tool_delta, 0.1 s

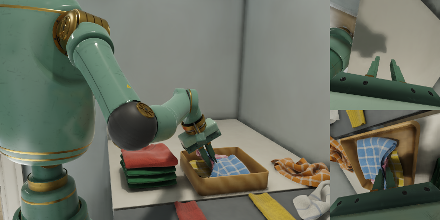R 141 362 840, 41 90 17, -86 44 -25, 7. L -156 360 1212, 29 94 20, 89 -34 29, 30. Base. Camera 1222, 0 24 97, 100 -1 0

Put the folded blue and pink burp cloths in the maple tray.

R499505505500500500493 L500500500 B500500500
